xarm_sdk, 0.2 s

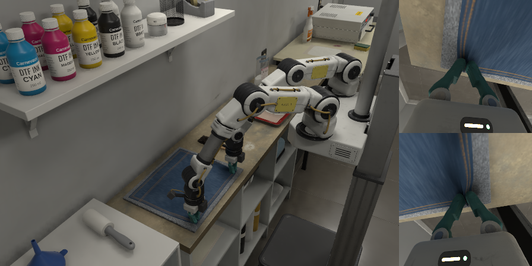R 348 242 26, 0 0 -100, 3 -100 0, 2. L 337 554 26, 0 0 -100, 3 -100 0, 2. Camera -163 1255 961, 46 -69 -55, -84 -54 -3
right.set_servo_cartesian([347.6, 242.4, 26.2, -179.7, 0.0, 1.6])
right.set_gripper_position(27)
left.set_servo_cartesian([337.0, 553.7, 26.1, -179.9, -0.1, 1.6])
left.set_gripper_position(20)

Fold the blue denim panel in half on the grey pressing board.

right.set_servo_cartesian([347.5, 242.7, 29.1, -179.5, -0.2, 1.7])
right.set_gripper_position(52)
left.set_servo_cartesian([337.0, 553.6, 29.6, -179.6, -0.2, 1.6])
left.set_gripper_position(6)
